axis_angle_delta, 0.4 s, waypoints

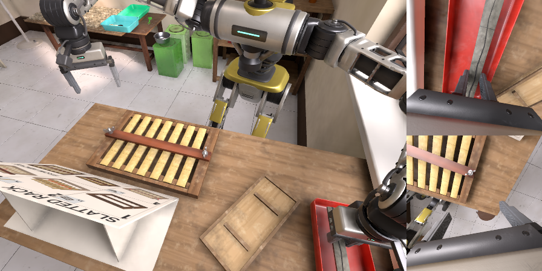R 468 -344 173, 0 -1 -100, 70 -71 1, 110. L 513 412 46, 0 0 -100, 28 -96 0, 25. Base. Camera 754 202 553, -54 -32 -77, -49 87 -2

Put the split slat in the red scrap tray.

right position: 0.0 0.0 0.0
left position: 0.0 0.0 -1.1; gripper: 1.9
